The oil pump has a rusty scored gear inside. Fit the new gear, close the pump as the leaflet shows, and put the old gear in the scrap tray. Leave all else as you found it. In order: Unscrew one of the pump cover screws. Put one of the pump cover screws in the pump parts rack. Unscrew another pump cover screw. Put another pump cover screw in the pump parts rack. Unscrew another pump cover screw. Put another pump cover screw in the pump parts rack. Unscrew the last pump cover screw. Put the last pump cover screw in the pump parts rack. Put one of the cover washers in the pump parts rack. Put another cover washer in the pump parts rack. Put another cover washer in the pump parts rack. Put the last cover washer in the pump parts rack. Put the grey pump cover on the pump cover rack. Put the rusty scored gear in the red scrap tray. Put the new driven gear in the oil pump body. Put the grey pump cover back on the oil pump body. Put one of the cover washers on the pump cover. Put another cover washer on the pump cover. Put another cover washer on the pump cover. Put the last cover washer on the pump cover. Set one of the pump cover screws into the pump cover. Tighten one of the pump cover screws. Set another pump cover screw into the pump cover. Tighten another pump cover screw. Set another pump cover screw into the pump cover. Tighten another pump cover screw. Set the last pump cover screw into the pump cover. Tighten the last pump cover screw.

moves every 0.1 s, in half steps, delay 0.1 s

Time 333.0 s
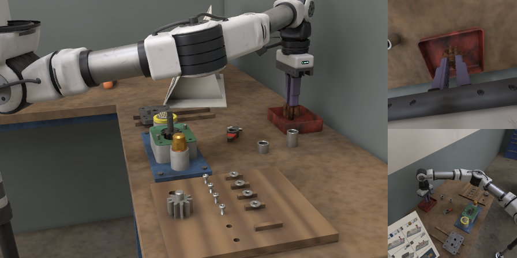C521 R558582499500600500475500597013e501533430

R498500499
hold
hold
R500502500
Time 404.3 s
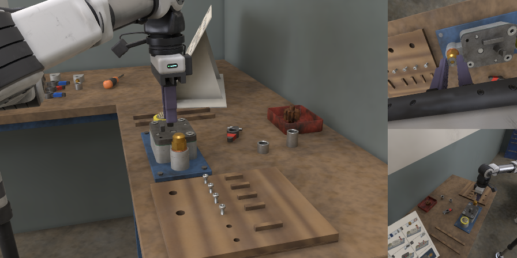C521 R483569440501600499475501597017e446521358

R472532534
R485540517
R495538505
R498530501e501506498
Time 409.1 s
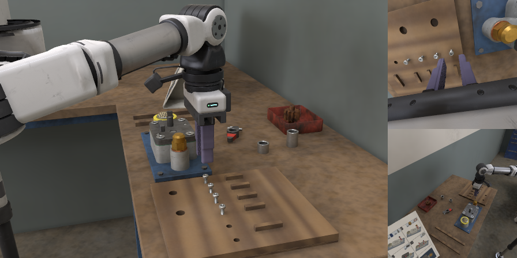C521 R502582417500600500475500597024e440534353

R500532500
R499520502
R499510502
hold
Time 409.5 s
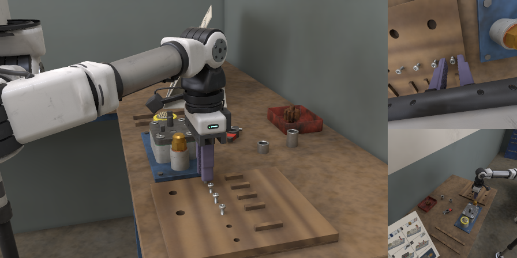C521 R502589417500600500475500597020e439538352

R500500500
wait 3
R502500501
hold
R500500500
hold
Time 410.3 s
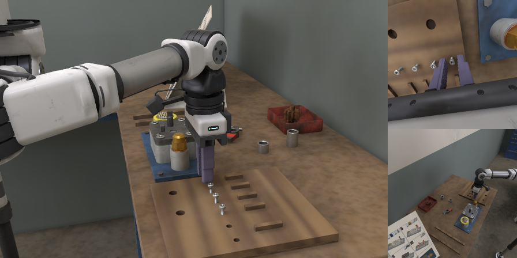C521 R502590417500600500475500597020e440538352

hold
hold
R500500500500500500480
hold
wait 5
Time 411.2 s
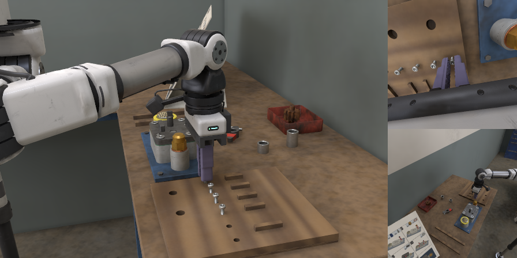C521 R502590417500600500475500597010e440538352

hold
R501496498
R501490498
R500482500
R500472500
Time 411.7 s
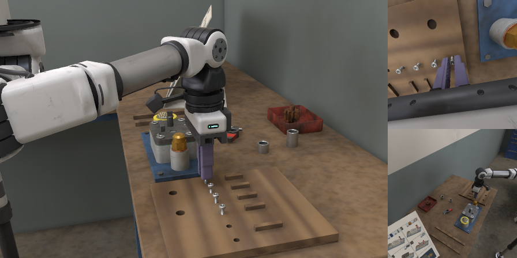C521 R502588417500600500475500597010e439537352

R500460500500494500500
R498450501500486500500
R497440503500478500500
R495432509500472500500
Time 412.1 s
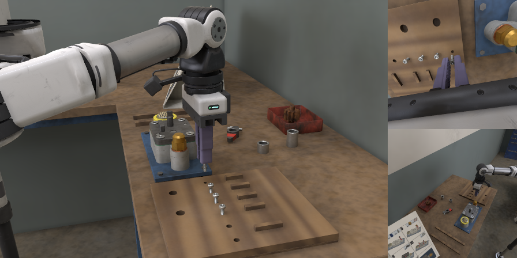C521 R502579417500600500468500595010e439534353

R488436521500468500500
R480446534500466500500
R471456544500466500500
R463466550500466500500e521478514
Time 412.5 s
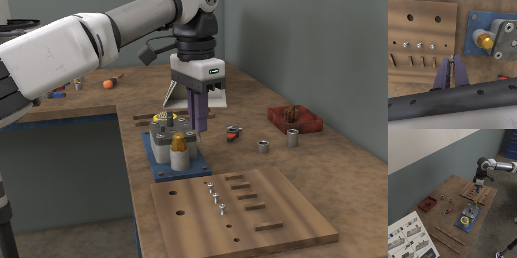C521 R498566423500600500444500583010e443528355

R458478553500466500500e520482512
R454488554500466500500
R452496553499468502500
R452502553501468502500
